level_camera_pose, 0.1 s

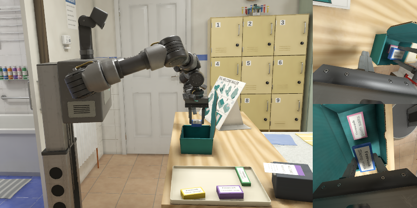R 187 361 1321, 0 100 0, -99 0 15, 48. L 199 354 1485, 15 91 -40, -14 -38 -92, 0. Base. Camera 472, -1 20 98, 100 3 0
R547590580500600500401500515048 L550588621515591460486462408000 B500500500

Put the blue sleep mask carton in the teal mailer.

R547592580500600500401500515038
